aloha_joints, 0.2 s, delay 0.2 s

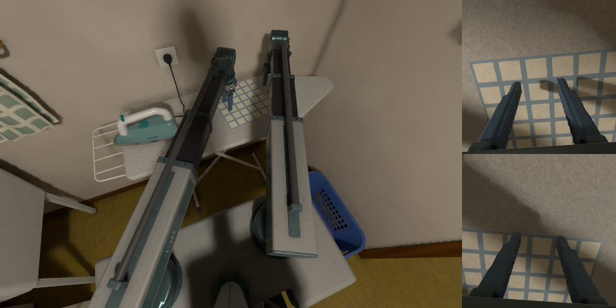R joints 26 158 129 0 -90 -123, 666 -476 925, 0 0 -100, -99 -11 0, 50. L joints -35 139 177 0 -90 -48, 636 -246 925, 0 0 -100, 99 11 0, 50. Torso joints 675. Camera 23 -26 1608, 45 -18 -87, -36 -93 0
[-0.615, 0.139, 0.177, 0.004, -1.569, -0.842, 0.63, 0.461, 0.158, 0.129, 0.003, -1.573, -2.141, 0.63, 0.675]

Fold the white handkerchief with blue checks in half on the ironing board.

[-0.615, 0.139, 0.177, 0.004, -1.569, -0.842, 0.63, 0.461, 0.158, 0.128, 0.004, -1.573, -2.141, 0.63, 0.648]
